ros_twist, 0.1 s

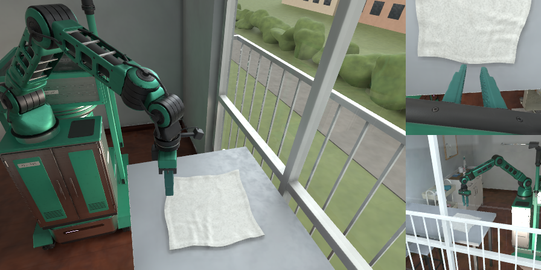R 789 433 853, 0 0 -100, 98 -21 0, 29. Camera 1314 354 1423, -78 26 -57, 29 96 5

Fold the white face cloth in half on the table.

twist: {linear: {x: 0.151, y: -0.028, z: -0.061}, angular: {x: 0.00, y: -0.01, z: 0.21}}
gripper: {position: 0.029}
